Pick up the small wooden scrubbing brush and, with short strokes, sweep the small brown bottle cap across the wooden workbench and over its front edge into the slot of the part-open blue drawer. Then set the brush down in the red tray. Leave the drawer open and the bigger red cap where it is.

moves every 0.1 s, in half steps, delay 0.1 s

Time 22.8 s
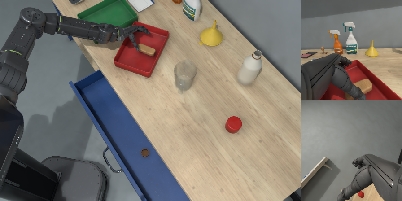C565 R482704262538489592592500462080t513490603i518589604m503589605r489590602l476588586e393766227 L485789465561577480451517414080t512510603i518413605m503411606r489411602l477416588e381726441

L475438506l499497498e457488499
L480460504e467498497
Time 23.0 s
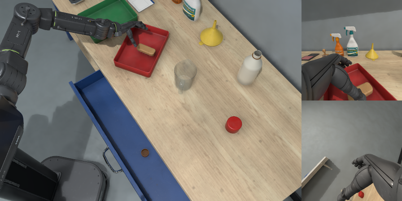C565 R482704262538489592592500462080t513490603i518589604m503589605r489590602l476588586e393766227 L483783466561577480451517415080t512511603i517414605m503411606r489410603l477415587e378722442

L488478503e483504498
hold
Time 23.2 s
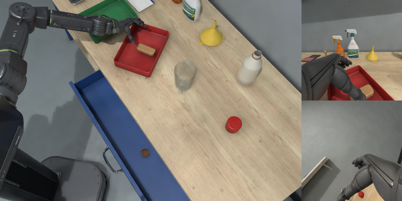C565 R482704262538489592592500462080t513490603i518589604m503589605r489590602l476588586e393766227 L481779466561577480451517415080t512511603i517414605m503411606r489409603l477415587e375722441

hold
hold
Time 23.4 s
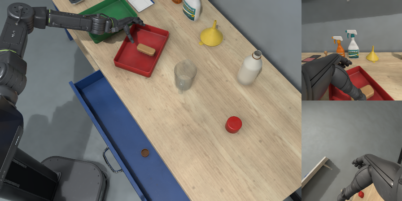C565 R482704262538489592592500462080t513490603i518589604m503589605r489590602l476588586e393766227 L481778466561577480451517415080t512511603i517415605m503411606r489409603l477415587e374722441

hold
hold
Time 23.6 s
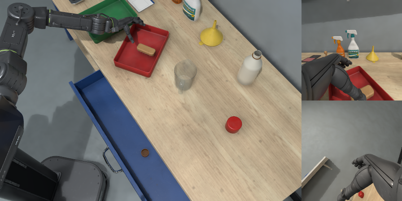C565 R482704262538489592592500462080t513490603i518589604m503589605r489590602l476588586e394766227 L481778466561577480451517415080t512511603i517415605m503411606r489409603l477415587e374723441

hold
hold
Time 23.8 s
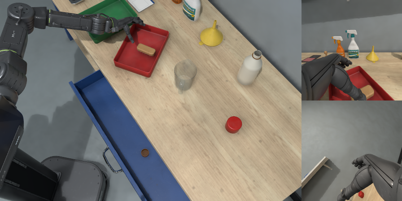C565 R482704262538489592592500462080t513490603i518589604m503589605r489590602l476588586e393766227 L481778466561577480451517415080t512511603i517415605m503411606r489409603l477415587e374723441

hold
hold
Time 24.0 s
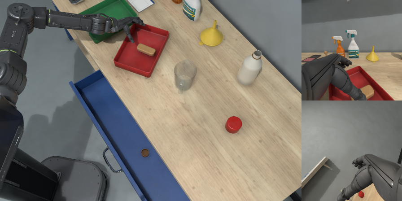C565 R482704262538489592592500462080t513490603i518589604m503589605r489590602l476588586e393766227 L481778466561576480451517415080t512511603i517415605m503411606r489409603l477414587e374723441

hold
hold
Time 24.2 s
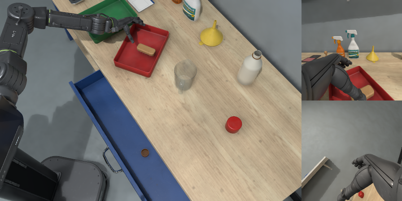C565 R482704262538489592592500462080t513490603i518589604m503589605r489590602l476588586e393766227 L481778466561576480451517415080t512511603i517414605m503411606r489409603l477414587e374723441

done
